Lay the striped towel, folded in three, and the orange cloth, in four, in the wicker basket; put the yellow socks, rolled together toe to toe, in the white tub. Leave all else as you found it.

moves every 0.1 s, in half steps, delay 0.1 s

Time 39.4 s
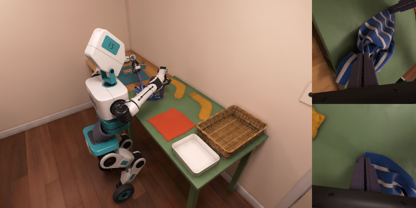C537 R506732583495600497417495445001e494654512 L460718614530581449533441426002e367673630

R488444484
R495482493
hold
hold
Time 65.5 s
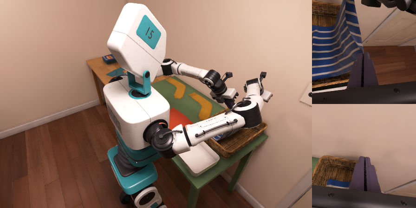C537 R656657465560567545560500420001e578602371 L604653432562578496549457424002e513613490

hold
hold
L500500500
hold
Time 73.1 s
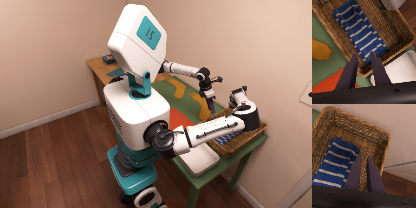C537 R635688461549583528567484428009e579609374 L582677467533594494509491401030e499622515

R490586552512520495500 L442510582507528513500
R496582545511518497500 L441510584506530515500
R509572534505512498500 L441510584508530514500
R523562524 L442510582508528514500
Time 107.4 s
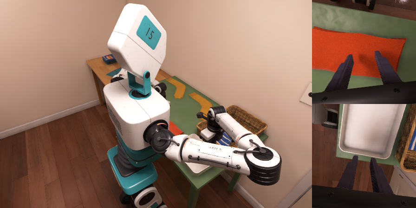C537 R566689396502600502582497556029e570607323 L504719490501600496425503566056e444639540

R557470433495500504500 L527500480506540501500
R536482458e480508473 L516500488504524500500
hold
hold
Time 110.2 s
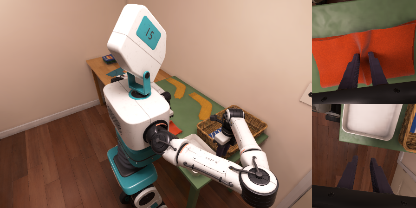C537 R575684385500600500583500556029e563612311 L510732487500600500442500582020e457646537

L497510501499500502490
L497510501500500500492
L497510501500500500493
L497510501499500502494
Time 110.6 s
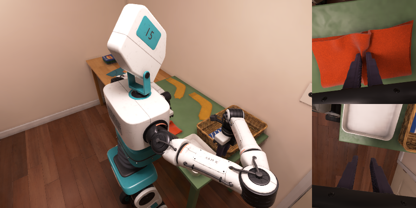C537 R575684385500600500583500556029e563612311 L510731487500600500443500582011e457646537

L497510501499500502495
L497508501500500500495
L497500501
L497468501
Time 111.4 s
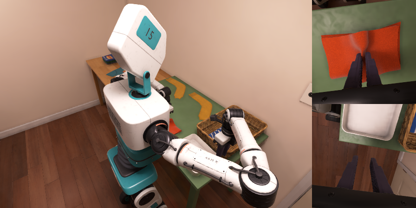C537 R575684385500600500583500556029e563612311 L510722487500600500442500582009e456642538

hold
hold
R500500500
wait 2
L504476502501488498500
L507448504503474495500
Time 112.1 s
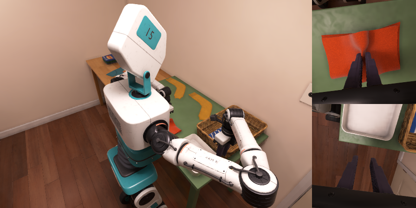C537 R575684385500600500583500556029e563612311 L510722487500600500442500582009e456642538

L511424506503462490500
L516410509504452489500
L525408509504448489500
L535416507502450488500e519462499
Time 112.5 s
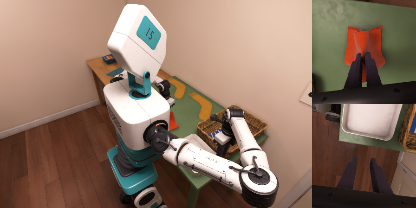C537 R575684385500600500583500556029e563612311 L513707488507600503423503563009e455636539

L550430504500456487500e530466496
L566444504497462485500e532474495
L581460501496468482500
L593470501496470482500
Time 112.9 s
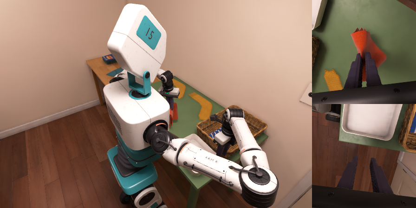C537 R575684385500600500583500556029e563612311 L523691490515599507407512534009e460629538

L602476501496470482500
L605480500497470480500
L605480500497470480500
L605480500497470480500
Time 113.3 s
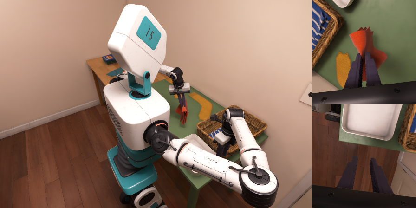C537 R575684385500600500583500556029e563612311 L545685490526596509404525511009e472628534

L605480500495470479500
L605480500496470477500
L605480500498472478500
L605478500497472480500
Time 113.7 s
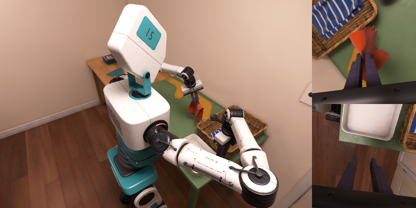C537 R575684385500600500583500556029e563612311 L568680490536592513408538488008e485628528

L605480500497470480500
L603480499497470480500
L602482496498470478500
L603484490498472478500
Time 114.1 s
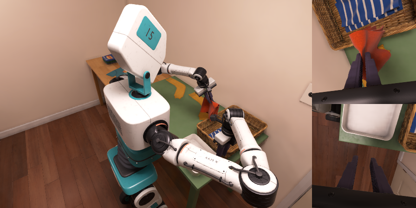C537 R575684385500600500583500556029e563612311 L590676489544587520419548467008e498627517

L601490482501480478500
L598494471504488475500
L594498460508496473500
L591502454511502472500
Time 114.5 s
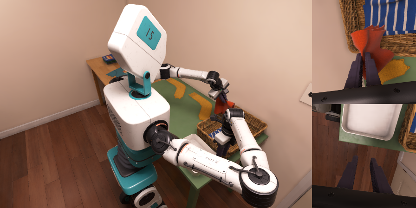C537 R575684385500600500583500556029e563612311 L612674485553580527434560455008e510627501

L587510449513504473500
L580518450513504473500
L560534460510504478500
L535552473509502484500
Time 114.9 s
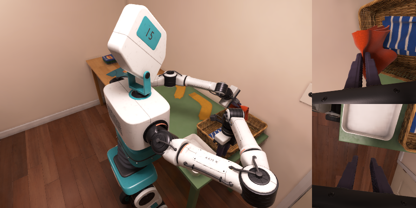C537 R575684385500600500583500556029e563612311 L631675475567566532446574461008e517630484

L511568483506502489500
L493578487
L477574488502500501500
L465568481500498504500
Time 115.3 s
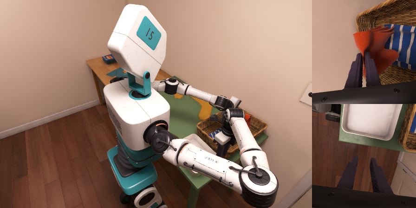C537 R575684385500600500583500556029e563612311 L635689470572560534451579464008e518639478

L459564475498498508500
L455560473497498510500
L454556472495498513500
L452556471491500516500
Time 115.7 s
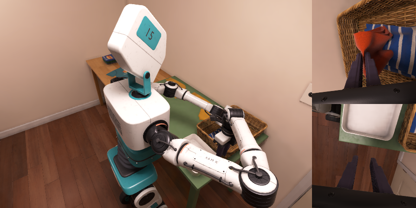C537 R575684385500600500583500556029e563612311 L626703465569564534447576462008e516645479

L448550470489500517500
L443546467490500518500
L442542464490500518500
L442538464490500518500
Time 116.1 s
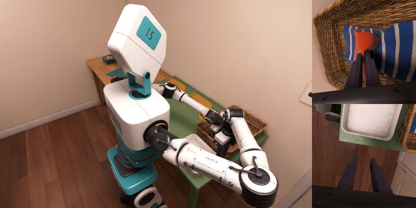C537 R575684385500600500583500556029e563612311 L615715458560574530439567457008e515649482

L447534469491500516500
L456530476492500514500
L475518487
L492506493
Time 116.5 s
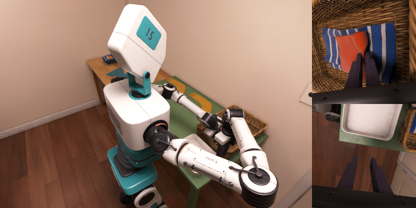C537 R575684385500600500583500556029e563612311 L603722452552582525432557453008e513652484

L498502499499500502500
hold
hold
L500500500499500502522
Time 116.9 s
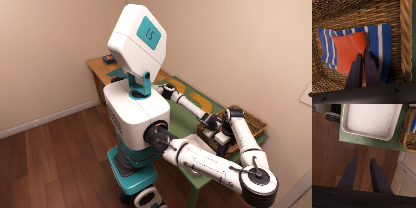C537 R575684385500600500583500556029e563612311 L602723451551583524432556453008e513652484

hold
hold
hold
hold
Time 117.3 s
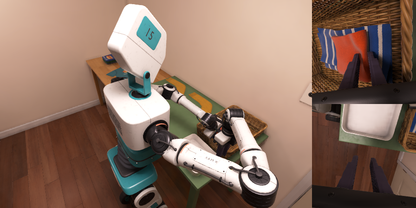C537 R575684385500600500583500556029e563612311 L602723451550583524431555453030e513652484

hold
L500494500
L491460495496500503500
L482422490493500505500
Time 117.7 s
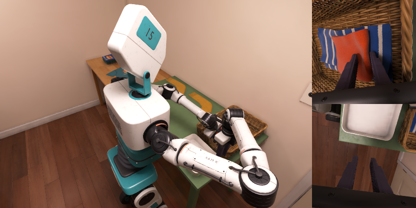C537 R575684385500600500583500556029e563612311 L602723451550583524431555453030e513652484

L479404497492502507500
L477404505491504509500
L477410526486508508500
L478416545484512509500
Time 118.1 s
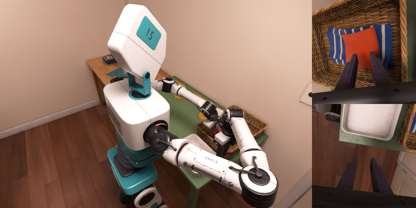C537 R575684385500600500583500556029e563612311 L598704450547587518428549451030e513642492

L478418557484512509500
L479422555484512509500
L485450535488508505500
L495482513
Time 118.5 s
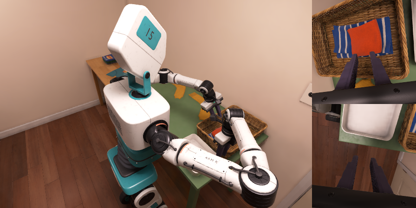C537 R575684385500600500583500556029e563612311 L593686461542591502421538452030e507635506

hold
hold
hold
hold
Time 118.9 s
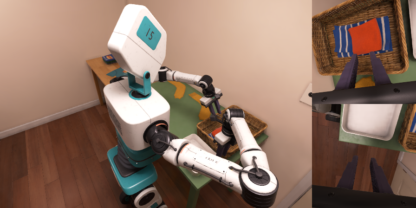C537 R575684385500600500583500556029e563612311 L592683463542591500420537452030e505634508

R504494500502512501503 L490502522504502502500
R511490501506524501507 L477506547507504504500
R515484501508534502500 L465508572509506505500e466508541
R517482502510542503504 L457508588510510508500
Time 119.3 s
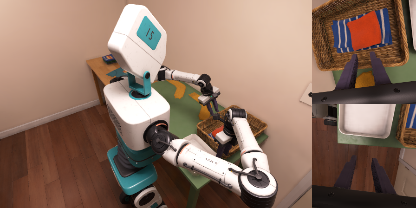C537 R577682385499600503589499546036e563613310 L589684470540592503419537455030e503634511

R519480503511548504500 L455508596511510508500
R520480502513548505505 L455508596512510507500
R519480499511546504500 L454508593512510507500
R518480501511546504504 L454510593511510508500
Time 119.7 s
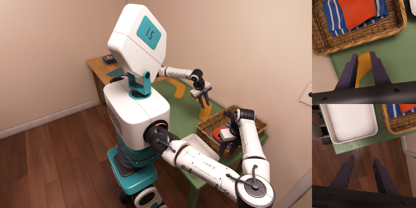C537 R581678385499599512599500511045e560616306 L579686490536593508414536465030e492635522

R519480503512548502500 L455510596511510508500
R520480502512548502504 L455508596511508508500
R520480502511546504500 L454508593511508508500
R520480502511546504504 L455508594512510507500
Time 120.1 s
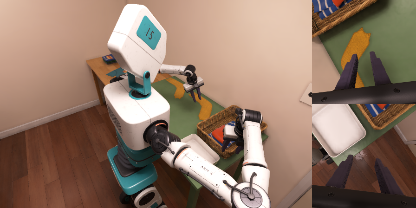C537 R585673385502598521597503475053e557619302 L569688511532594513409534474030e480634530

R519480503511546504500 L455510596512510507500
R519480503511546504505 L455512594511510508500
R520480504511546504500 L459514592511510508500
R520482509511548504500 L461520588512510507500
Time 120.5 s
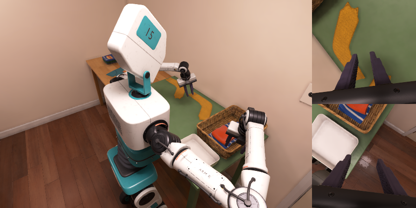C537 R589669386508596528582510444062e555621300 L559690532528594519406531485030e468633536

R520482513516550509500 L465528586511512508500
R523482517520554513500 L469534581512514511500
R524484522525556521500 L475540575513518514500
R524486527528558524504 L478548570513520514500
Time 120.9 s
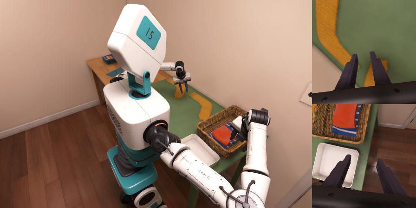C537 R594665389513592536552525419062e554622300 L552697551523594525403524497030e461634538

R525486530530560525500 L481554567513520514500
R526484532530560523500 L483556568513520514500
R526484532530560523500 L484558567512522516500
R526486532530560523504 L485556565512522516500
